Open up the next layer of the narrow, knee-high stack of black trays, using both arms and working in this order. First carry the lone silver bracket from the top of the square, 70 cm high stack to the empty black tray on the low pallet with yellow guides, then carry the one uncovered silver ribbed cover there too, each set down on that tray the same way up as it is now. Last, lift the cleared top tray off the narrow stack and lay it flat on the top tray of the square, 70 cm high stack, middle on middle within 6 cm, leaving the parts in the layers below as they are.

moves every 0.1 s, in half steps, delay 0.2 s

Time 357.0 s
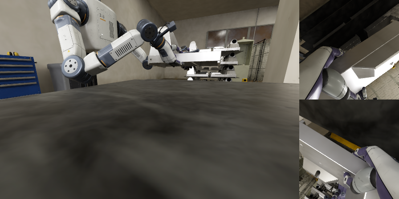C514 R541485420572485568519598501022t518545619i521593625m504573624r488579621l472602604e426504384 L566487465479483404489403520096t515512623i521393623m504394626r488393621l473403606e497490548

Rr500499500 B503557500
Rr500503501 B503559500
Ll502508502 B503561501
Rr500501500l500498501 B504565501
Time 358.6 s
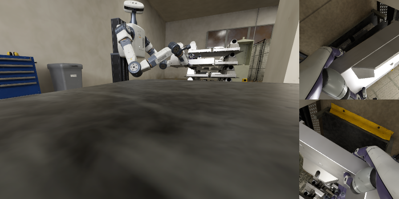C514 R589484528571485569519598501022t518545619i521592625m504573624r488577621l472602604e474504490 L613487573479483404489403520096t515512623i521393623m504394626r488393621l473403605e543490655

Rr500498500 B505574500
Rr500496500 B505572501
Rr500497500 B504572501
Rr500502500 B504570501
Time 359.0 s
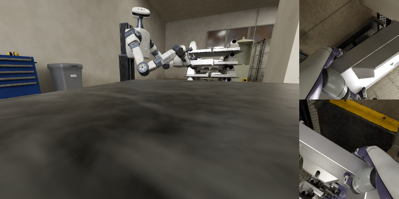C514 R602484558571485569519598501022t518545619i521592625m504573624r488577621l472602604e487504520 L626487604480483404488403520096t515512623i521393623m504394626r488393621l473403605e556490685

B504569500
B504567500
Rr500498500 B504563500
Rr500496500 B504560501
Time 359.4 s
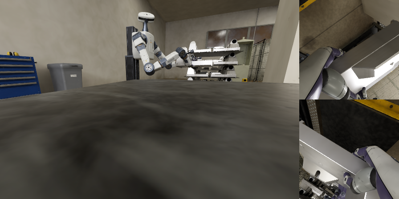C514 R614485586571485569519598502022t518545619i521593625m504573624r488578621l472602604e499504548 L639487632480483404488403520096t515512623i521393623m504394626r488393621l474404606e568490713

B504559501
Rr500501500 B504556501
Rr500503500 B503552500
B503549500
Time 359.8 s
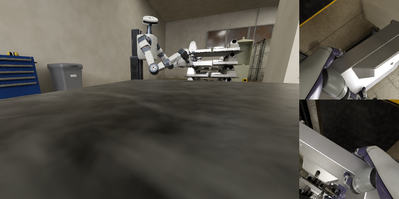C514 R625485610571485569519598502022t518545619i521593625m504573624r488576621l472602604e511504573 L649487656480483404488403520096t515512623i521393623m504394626r488393621l474404606e579490738

Rr500499500 B503546500
Rr500496500 B503542501
Ll502507502 B503539501
Rr500501500 B502534500
